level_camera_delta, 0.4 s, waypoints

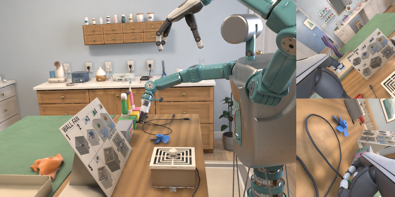R -70 552 1599, -34 94 5, -14 0 -99, 0, tips 19 38 105, 19 53 108, 7 44 66. L 94 64 883, 0 100 0, 99 0 -14, 96, tips 15 12 123, 21 -106 124, 4 -106 125. Base. Camera 580, -1 25 97, 100 5 0

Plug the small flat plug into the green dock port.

R506499499500501501500t501516492i504484489m500500499 L499500500500500500500 B500500500
